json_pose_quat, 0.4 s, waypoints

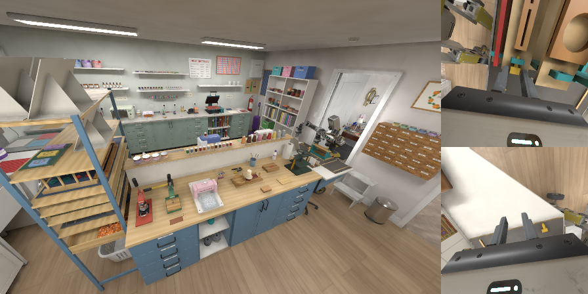R 462 -260 117, 4 -4 -100, -96 -27 -3, 30. L 272 38 85, -6 18 -98, 94 34 0, 27. Base. Camera 2055 2062 1199, -8 -87 -49, -100 6 5
{"right": {"position": [0.462, -0.260, 0.117], "rotation": [0.004, 0.797, -0.603, 0.029], "gripper": 0.030}, "left": {"position": [0.272, 0.038, 0.085], "rotation": [0.078, -0.572, -0.815, -0.055], "gripper": 0.027}, "base": [0.000, 0.000, 0.000]}

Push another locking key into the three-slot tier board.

{"left": {"position": [0.278, 0.021, 0.085], "rotation": [0.073, -0.573, -0.815, -0.051]}}
